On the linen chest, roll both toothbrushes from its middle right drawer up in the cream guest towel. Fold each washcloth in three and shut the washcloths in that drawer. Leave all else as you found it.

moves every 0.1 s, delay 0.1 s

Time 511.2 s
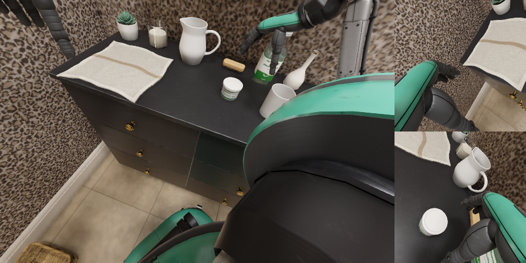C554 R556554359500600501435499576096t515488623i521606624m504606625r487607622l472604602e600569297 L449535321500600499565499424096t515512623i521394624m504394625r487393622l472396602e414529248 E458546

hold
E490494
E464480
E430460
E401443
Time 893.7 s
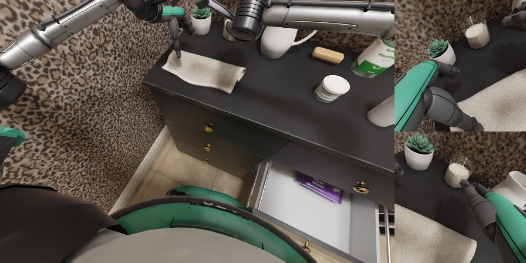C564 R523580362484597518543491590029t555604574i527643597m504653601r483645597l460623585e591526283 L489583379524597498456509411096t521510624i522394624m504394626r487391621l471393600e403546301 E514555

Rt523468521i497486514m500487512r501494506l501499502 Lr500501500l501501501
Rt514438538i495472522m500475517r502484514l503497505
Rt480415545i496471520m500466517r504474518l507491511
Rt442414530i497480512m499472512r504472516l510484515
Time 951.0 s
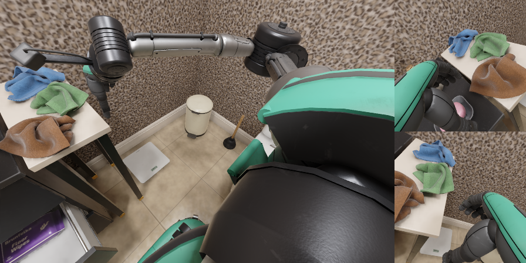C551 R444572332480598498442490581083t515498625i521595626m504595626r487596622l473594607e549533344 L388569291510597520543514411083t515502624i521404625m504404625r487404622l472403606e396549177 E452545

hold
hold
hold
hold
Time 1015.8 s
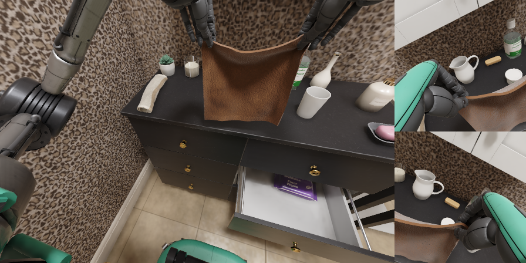C549 R556529339483595526528479594000t513543622i517556625m503554625r488549622l473551610e616509243 L511532353532594511472521406000t514460624i520450625m503450626r488453622l472451610e423545312 E517541

hold
hold
hold
hold
hold
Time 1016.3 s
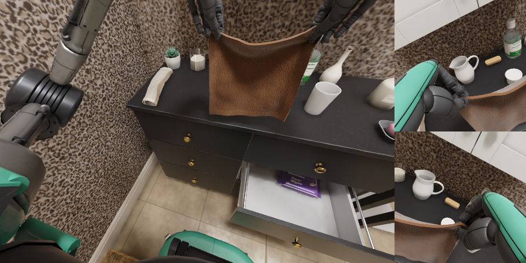C551 R558528338483595527530479593000t513543622i517556625m503554625r488549622l473551610e617508241 L514531353533594510470521407000t514460624i520450625m503450626r488453622l472451610e425545314 E518542

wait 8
R497500499 L497500499
R493500499 L493500499
R488501498 L488500498
R484502498 L484501498500500501500
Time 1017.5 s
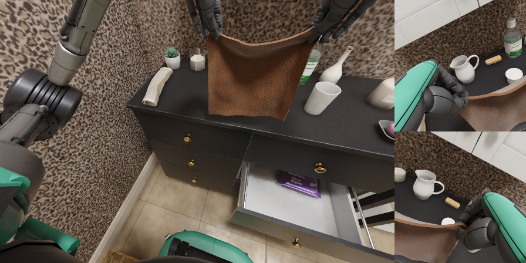C551 R557529338483595527530479593000t513543622i517556625m503554625r488549622l473551610e616508241 L513532353532594511470521407000t514460624i520450625m503450626r488453622l472451610e423545314 E518542

R481504498500499500500 L481503498
R480504498 L479504498500501501500
R480505498 L479504497501501501500
R480506498 L479505498
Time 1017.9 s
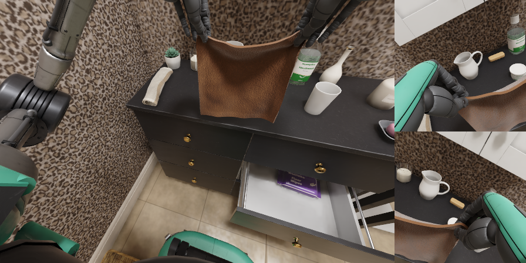C551 R550530338483595527529479593000t513543622i517556625m503554625r488549622l473551610e614507244 L505533352532594511470521407000t514460624i520450625m503450626r488453622l472451610e417546311 E518542

R480507498500499500500 L480507498500500501500
R481508499e492495509 L481507499500500502500
R482508500 L482507500
R483508501 L482507501
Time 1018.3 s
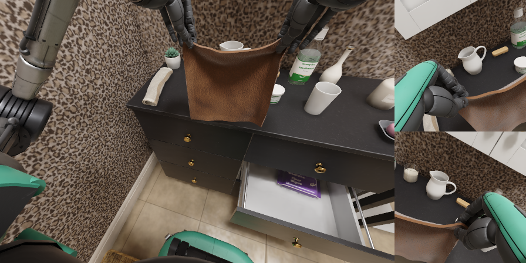C551 R542533337483595527529479594000t513543622i517556625m503554625r488549622l473551610e611506249 L497535351530595511469521407000t514460624i520450625m503450626r488453622l472451610e409548306 E518542

R483510501 L483510501
R483512502 L483511501
R483515502 L483513502
R483516502 L482515502500501501500
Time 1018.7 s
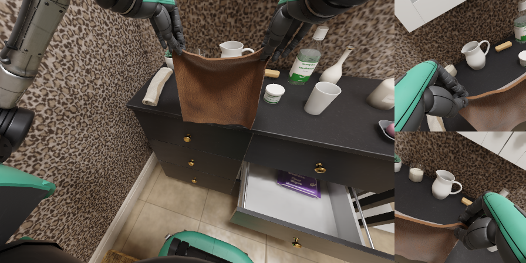C551 R535537338483595527529479594000t513543622i517556625m503554625r488549622l473551610e608506253 L489539352530595511469521407000t514460624i520450625m503450626r488453622l472451610e401548300 E518542

R483518502 L482517502
R484518502e490500511 L483519502
R485519502 L485519502e479490477
R487517501 L487518502
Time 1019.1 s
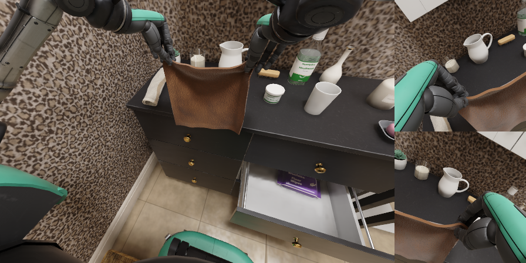C551 R528545339483595526529479594000t513543622i517556625m503554625r488549622l473551610e604507259 L482546353529595511468521407000t514460624i520450625m503450626r488453622l472451610e393547291 E518542

R490516501 L490516501
R493514501 L492515501
R496511502 L496511503
R499510504499500500500 L499509505
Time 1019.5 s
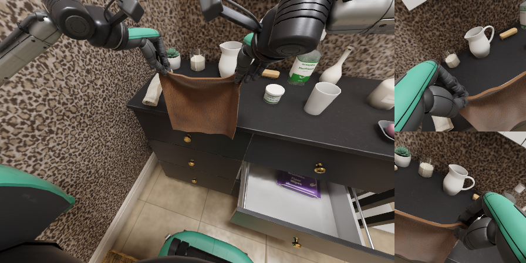C550 R523552339483595527529479594000t513543622i517556625m503554625r488549622l473551610e601508262 L478554354529595511468521407000t514460624i520450625m503450626r488453622l472451610e387543284 E518542

R503507510 L503507510499500500500
R506506515499500500500 L505506516
R508505520 L507505521499500501500
R508505523499500500500 L507505523499499501500
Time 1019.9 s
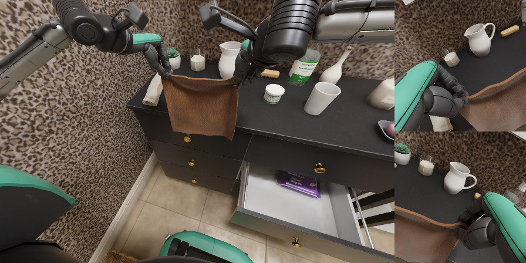C550 R524555343483595525529480594000t513543622i517556625m503554625r488549622l473551610e600510264 L478557358530595510468520407000t514460624i520450625m503450626r488453622l472451610e389546287 E518542

R508505524499500501500 L508505524
R508506523499500501500e495505506 L507505523499500500500
R507506520e495503505 L507507521499500501500
R507507518500500500500e495503505 L506508519499500501500
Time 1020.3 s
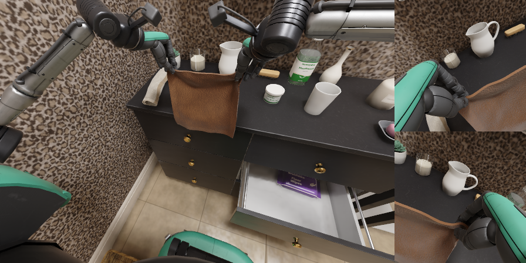C551 R527558353482596523529483594000t513543622i517556625m503554625r488549622l473551610e598513266 L481559368529595509468518407000t514460624i520450625m503450626r488453622l472451610e397553294 E518542

R506509517499500500500 L505509517
R506510516 L505510517499499500500
R506510517 L505510517
R506511516500500500500 L505511517
